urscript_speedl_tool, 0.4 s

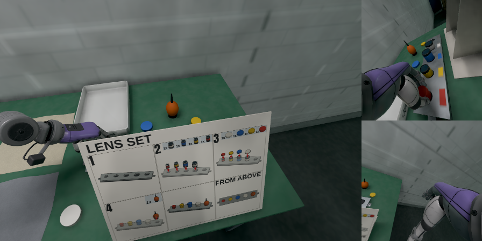R 324 46 209, 0 100 0, 21 0 98, 96, tips 15 -12 123, 21 106 124, 4 106 125, -13 107 122. L -279 484 280, 0 100 0, -75 1 -66, 27, tips 15 -22 124, 24 -62 125, 6 -66 125, -10 -43 56. Base. Head 12 50. Camera 540, 0 77 64, 100 0 0

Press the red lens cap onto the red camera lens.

speedl(in_tool([0.000, 0.000, 0.000, 0.00, 0.00, 0.00]), a=5) # right
rq_move(0) # right
set_thumb([0.000, 0.000, 0.000]) # right
set_index([0.000, 0.000, 0.000]) # right
set_middle([0.000, 0.000, 0.000]) # right
set_ring([0.000, 0.000, 0.000]) # right
speedl(in_tool([0.001, -0.001, -0.015, 0.00, 0.00, 0.00]), a=5) # left
rq_move(224) # left
set_thumb([-0.001, 0.010, 0.005]) # left
set_index([0.000, -0.005, 0.003]) # left
set_middle([0.001, -0.003, 0.002]) # left
set_ring([0.000, 0.000, 0.000]) # left
set_base([0.000, 0.000, 0.000])
set_head([0.00, 0.00])
